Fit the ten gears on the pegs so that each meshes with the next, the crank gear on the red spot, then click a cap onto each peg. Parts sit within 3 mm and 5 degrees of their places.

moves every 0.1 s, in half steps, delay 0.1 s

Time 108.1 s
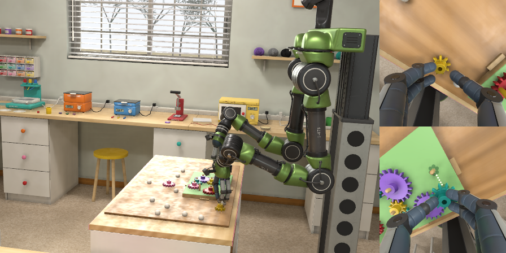C511 R541643754500600500558500582012t500485645i512513646m488515647e628622750 L537652660500600500462500592022t500520646i512481647m488481647e626621640

L504500498
hold
hold
hold
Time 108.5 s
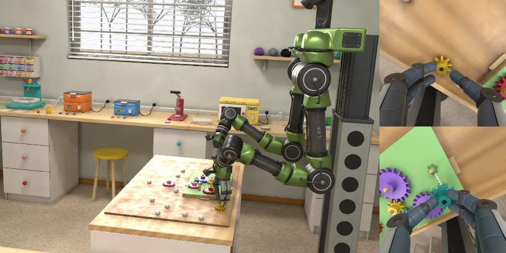C511 R542643754500600500557500582012t500485645i512513646m488515647e628622750 L537652660500600500463500593022t500520646i512481647m488481647e626621640

hold
R502504500 L500502500t500503500i500497500m500497500
R502508500500502502500 L500506500
R502514500 L500514500
R502518500 L502518500
R502526500 L502522498
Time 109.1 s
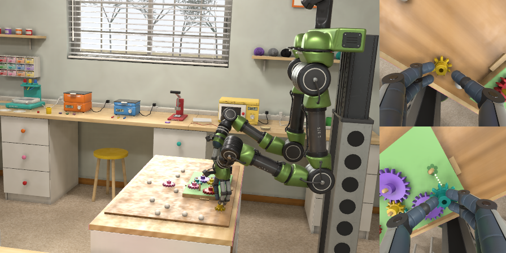C511 R542645754500600500558500581012t500485645i512513646m488515647e629622749 L537653660500600500463500593027t500523646i512479647m488478647e626621640

R502530500 L502520498
R502534500 L502518498
R502532500 L502512500
R502528500
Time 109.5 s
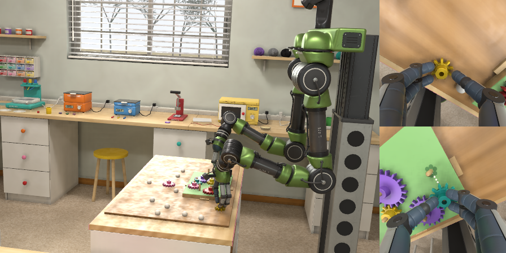C511 R542649754500600500558500581012t500485645i512513646m488515647e631622749 L537656660500600500463500593027t500523646i512478647m488478647e627620640

R502520500
R502514500
hold
hold
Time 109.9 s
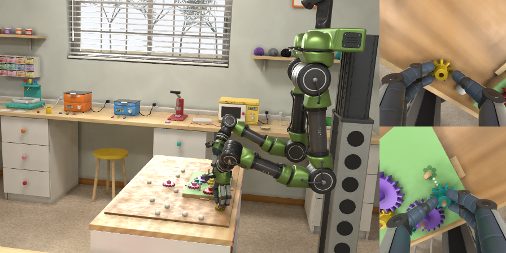C511 R542653754500600500558500581012t500485645i512513646m488515647e632622749 L537657660500600500463500593027t500523646i512478647m488478647e628620640

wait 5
R502498500t500503499i500498499m500497499 Lt500495500i500505500m500505500
Rt500501500i500499500m500499500 L502500502
Rt500498500i500502500m500502500 Lt500495500i500505500m500505500
R502496498t500497500i500503500m500503500 Lt500495500i500506500m500505500
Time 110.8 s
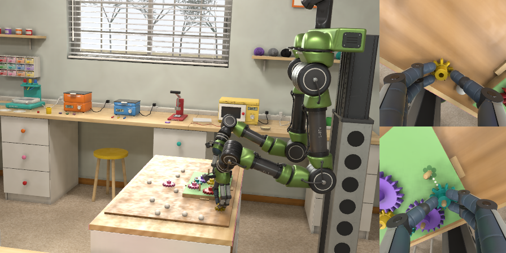C511 R542653754500600500558500581013t500484646i512513646m488515647e632622749 L537657660500600500463500593021t500520646i512482647m488481647e628620640

R502490498t500496500i500504500m500504500 L502500500t500495500i500505500m500505500
R500482498t500494500i500506500m500506500 Lt500495500i500506500m500506500
R492468495i500506500m500504500 L497492508500502500500t500498499i500502499m500502499
R479456490 L490484521500508500500t500495498i500504498m500504498
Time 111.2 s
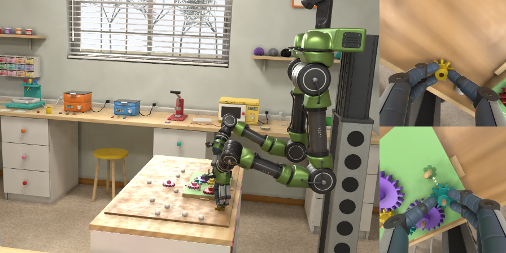C511 R542652754500600500558500581021t500480646i512518646m488519647e632622749 L537657660500600500463500593013t500516646i512486647m488485647e628620640

R458450478 L480470544500516500500t500493496i500505497m500505497
R435452468500498500500 L468456567500524500500t500493497
R412462456500496500500 L456442592500530500500i500506498
R392472446 L448434612500534500500m500506498
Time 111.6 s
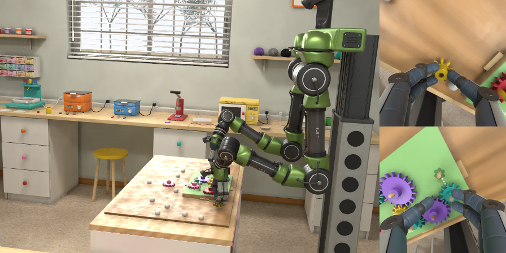C511 R538646752500600500558500581027t500477646i512522646m488522647e625622750 L535655664500600500467500594012t500515645i512486647m488486646e623621639

R383482441500496500500 L443438621500534500500
R377490439 L443446625502534500500
R377500439 L447462618502530498500
R377506437 L452476608502526500500
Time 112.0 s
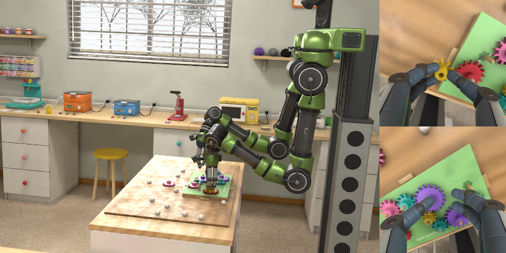C511 R519642744500600500556499583028t500477646i512522646m488522647e609620751 L526645683500600499486501599012t500515645i512486647m488486646e605622642

R379516439 L462492587502522500500
R379526439 L472502568502516500500
R387534442500502502500 L482506545502512500500
R398538449500504502500 L490504527
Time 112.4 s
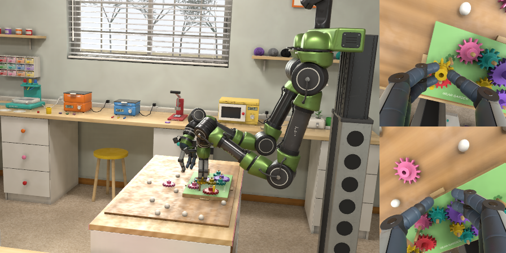C511 R500644734501600500556499583028t500477646i512522646m488522647e592615749 L519643697500600499498501600012t500515645i512486647m488486646e592620648

R417536459 L495502514
R439530468
R460522480500504502500
R475514488
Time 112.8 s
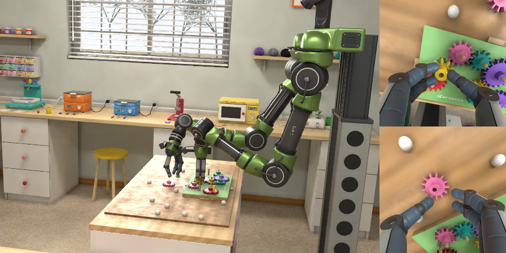C511 R486650727501600501557499582028t500477646i512522646m488522647e581609746 L517643701500600500501500600012t500515645i512486647m488486646e590619650

hold
hold
hold
hold
